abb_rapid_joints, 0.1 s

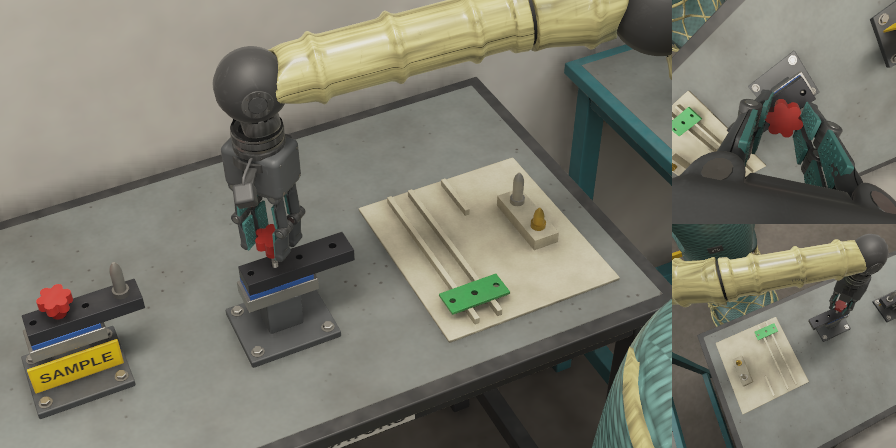R joints 111 -8 85 82 -68 -85 -48, 591 367 1027, 0 0 -100, 69 72 0, 37. Torso joints 559. Camera -453 502 1996, 72 -15 -68, -25 -97 -5
MoveAbsJ [111.4,-8.2,84.5,82.4,-67.6,-84.8,-47.8], vmax, fine, tool0;
g_MoveTo 37.2;
Set_torso [558.6];

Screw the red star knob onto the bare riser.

MoveAbsJ [109.3,-8.1,86.7,82.4,-70.1,-86.9,-72.5], vmax, fine, tool0;
g_MoveTo 0.4;
